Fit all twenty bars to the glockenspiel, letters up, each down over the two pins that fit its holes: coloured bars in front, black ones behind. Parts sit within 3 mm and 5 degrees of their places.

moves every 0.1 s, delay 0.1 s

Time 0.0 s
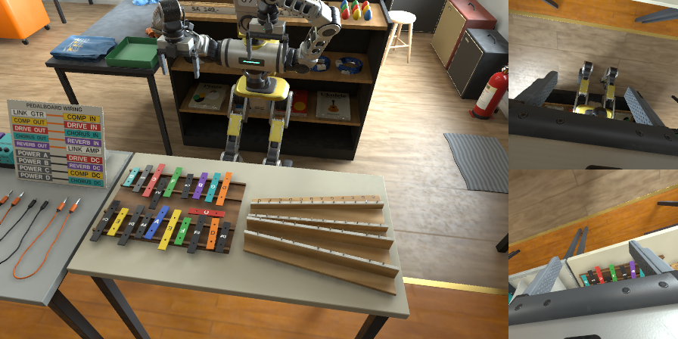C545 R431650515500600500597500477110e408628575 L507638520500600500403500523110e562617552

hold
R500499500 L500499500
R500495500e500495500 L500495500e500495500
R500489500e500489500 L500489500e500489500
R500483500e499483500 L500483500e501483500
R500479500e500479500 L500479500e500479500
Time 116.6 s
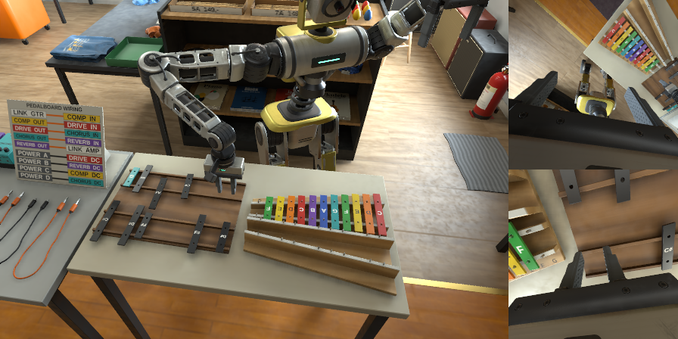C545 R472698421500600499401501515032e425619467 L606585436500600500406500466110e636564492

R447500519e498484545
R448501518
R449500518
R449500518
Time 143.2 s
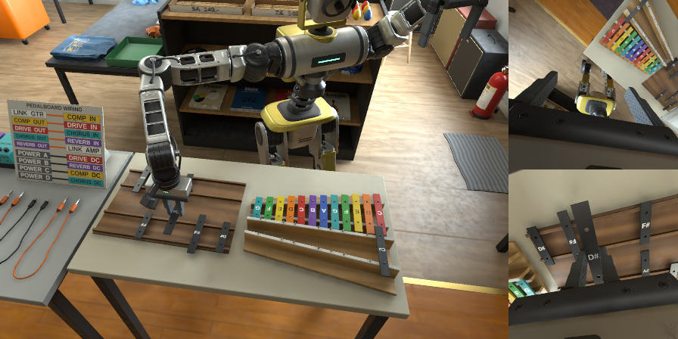C545 R444691393499600500401499516022e427620461 L606585436500600500406500466110e636564492

R556499490
R556498490
R556498490e517513469
R556498490
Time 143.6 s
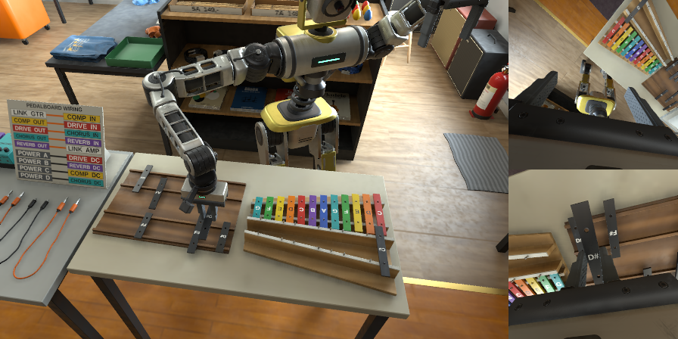C545 R468691388500600500401500515022e431627450 L606585436500600500406500466110e636564492

R556498490
R556499490500499500500
R556499489
R556500490
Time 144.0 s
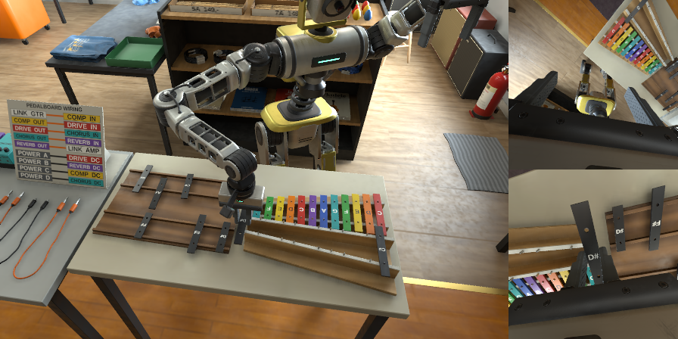C545 R492690384500600500401500515022e442633436 L606585436500600500406500466110e636564492

R557500491
R557501491
R557501491
R556500490
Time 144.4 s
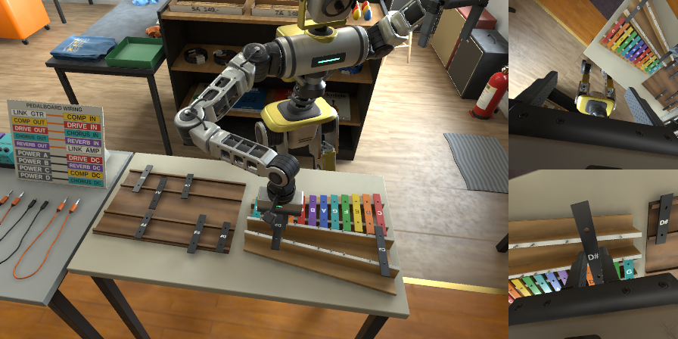C545 R516690381500600500401500515022e458638424 L606585436500600500406500466110e636564492

R556500490
R556499491499499499500
R556499492
R556499492
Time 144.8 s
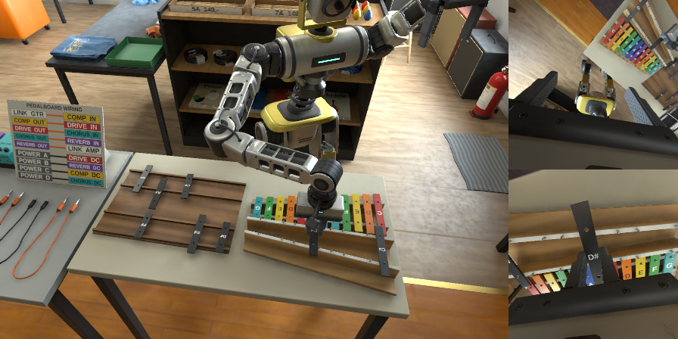C545 R540690377500600500401500514022e479640415 L606585436500600500406500466110e636564492

R556501492
R555503491
R548507491
R538511493
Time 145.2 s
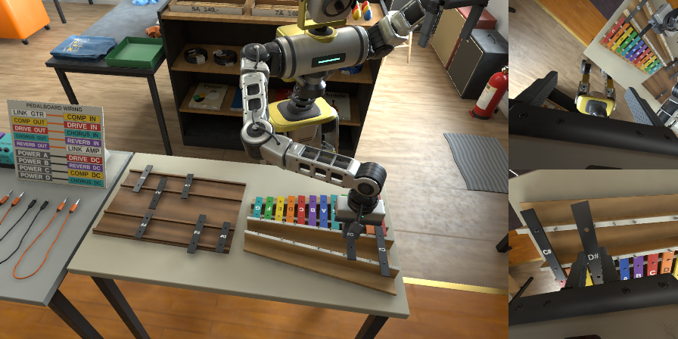C545 R564691374500600500401500514022e503639413 L606585436500600500406500466110e636564492

R525514495
R511514498
R502511499
hold
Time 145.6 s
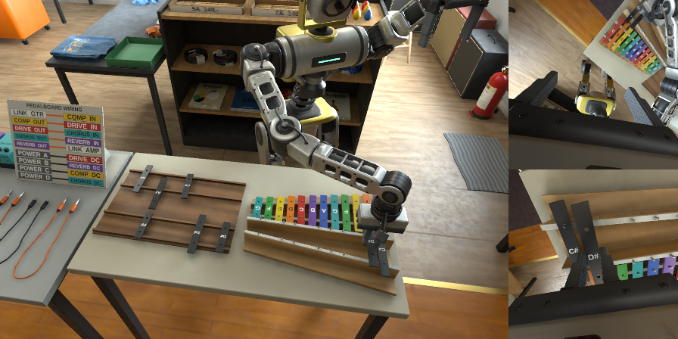C545 R575696372500600500401500514022e518639416 L606585436500600500406500466110e636564492

hold
hold
hold
R499500498
R499502498
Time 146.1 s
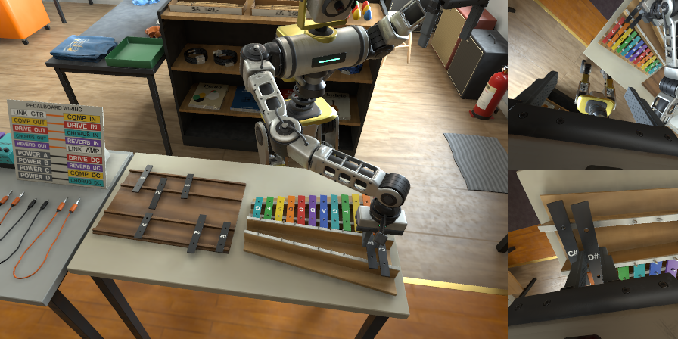C545 R575698372500600499401501514022e518639416 L606585436500600500406500466110e636564492

R500504499
R500505500
R500505500
R500506500
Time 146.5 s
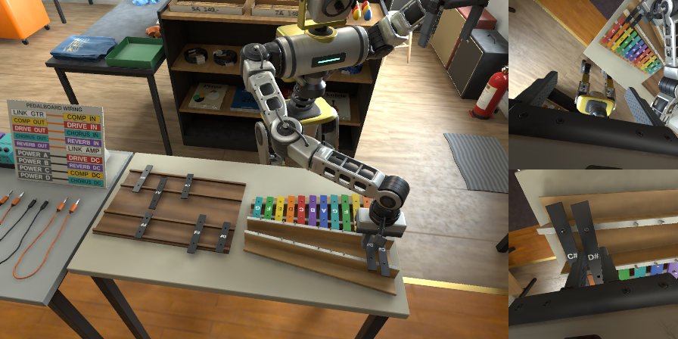C545 R575699371500600499401501514022e518640416 L606585436500600500406500466110e636564492

R500506500
R499505499
hold
R500502500
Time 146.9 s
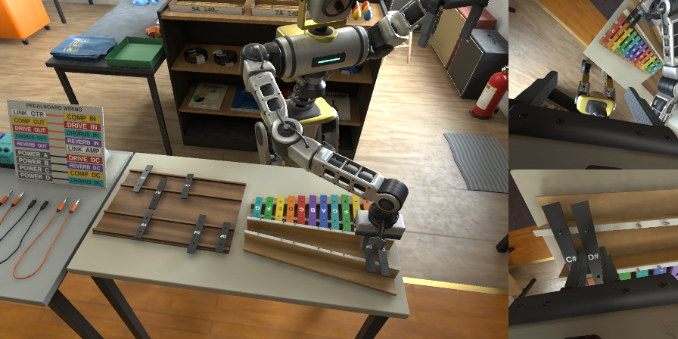C545 R575701371500600499401501514022e519641417 L606585436500600500406500466110e636564492

R500502500
hold
R500500500
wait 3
R500500500500500500515
R500500500500500500504
hold
